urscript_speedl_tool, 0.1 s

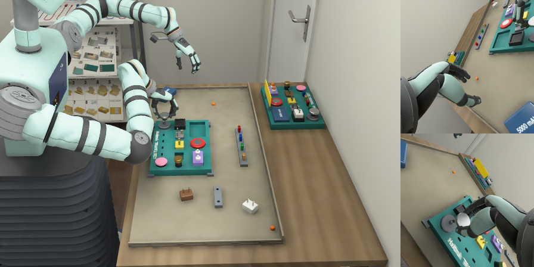R -131 783 1186, 0 100 -1, 96 0 27, 29, tips 12 18 104, 18 60 105, 3 59 105. L -58 724 1410, 0 100 0, -86 0 51, 47, tips 12 -9 104, 18 -69 105, 3 -69 105. Base. Camera 1670, -1 59 81, 100 1 0

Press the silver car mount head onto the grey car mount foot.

speedl(in_tool([0.033, 0.000, 0.027, 0.00, 0.00, 0.00]), a=5) # right
rq_move(210) # right
set_thumb([0.000, 0.000, 0.000]) # right
set_index([0.000, 0.000, 0.000]) # right
set_middle([0.000, 0.000, 0.000]) # right
speedl(in_tool([0.000, 0.000, 0.000, 0.00, 0.00, 0.00]), a=5) # left
rq_move(104) # left
set_thumb([0.000, 0.000, 0.000]) # left
set_index([0.000, 0.000, 0.000]) # left
set_middle([0.000, 0.000, 0.000]) # left
set_base([0.000, 0.000, 0.00])
